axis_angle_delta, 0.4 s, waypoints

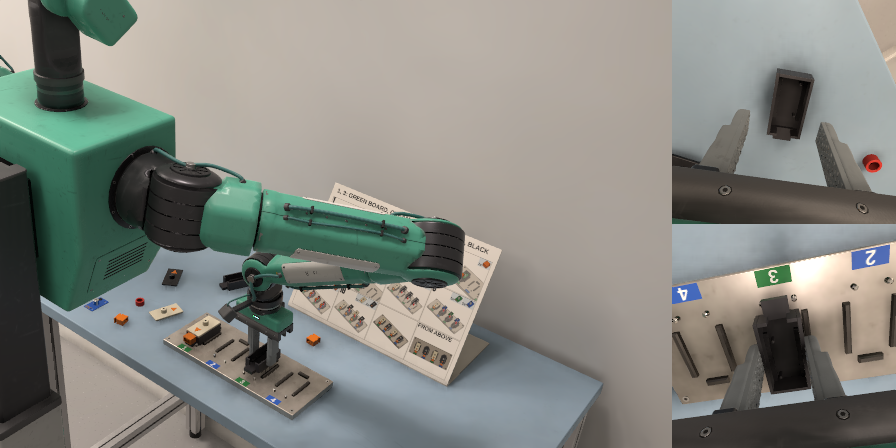R 324 -214 50, 1 0 -100, 0 100 0, 35. L 437 317 64, 0 0 -100, 70 71 0, 58. Base. Camera -720 -1057 1126, 72 48 -49, 59 -80 8

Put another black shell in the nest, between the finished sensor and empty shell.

right position: -0.2 0.2 -0.4; rotation: 0.07 0.73 0.67 0.7; gripper: 2.5
left position: 0.1 0.5 -3.3
base: 0.0 0.0 0.0
